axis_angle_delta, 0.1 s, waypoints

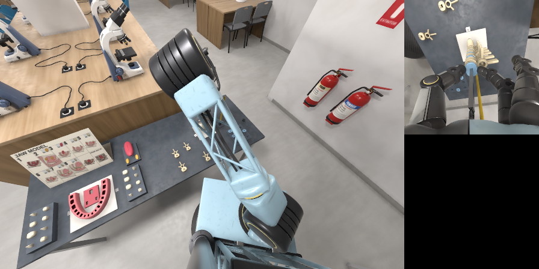R 681 301 285, 0 1 -100, 92 40 0, 23, tips 0 -24 175, 30 94 176, 0 22 178, -30 95 176. Camera 9 215 998, 54 9 -84, 16 -99 0

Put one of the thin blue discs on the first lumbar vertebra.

position: 0.0 0.0 -0.1; gripper: 0.9; thumb: 0.0 -0.1 0.0; index: 0.0 0.0 0.0; middle: 0.0 -0.1 0.0; ring: 0.0 0.0 0.0
